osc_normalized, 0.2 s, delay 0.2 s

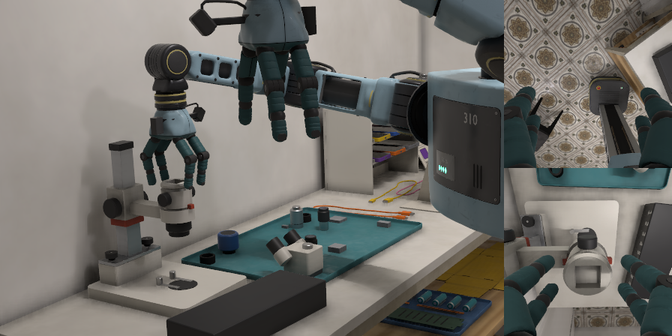R 497 -399 235, 0 1 -100, -62 78 1, 72, tips 19 -44 131, 19 44 131, -19 44 131, -19 -44 131. L 495 237 430, 0 0 -100, 0 -100 0, 112, tips 19 66 131, 19 -66 131, -19 -66 131, -19 66 131. Base. Camera 773 1108 567, -27 -94 -20, -96 28 -5

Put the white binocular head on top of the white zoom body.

[0.004, -0.003, 0.002, 0.000, 0.000, 0.000, -0.29, 0.000, 0.000, 0.000, 0.000, 0.000, 0.000, 0.000, 0.000, 0.000, 0.000, 0.000, 0.000, 0.000, 0.000, 0.000, 0.000, 0.000, 0.000, -1.00, 0.000, 0.000, 0.000, 0.000, 0.000, 0.000, 0.000, 0.000, 0.000, 0.000, 0.000, 0.000, 0.000, 0.000, 0.000]
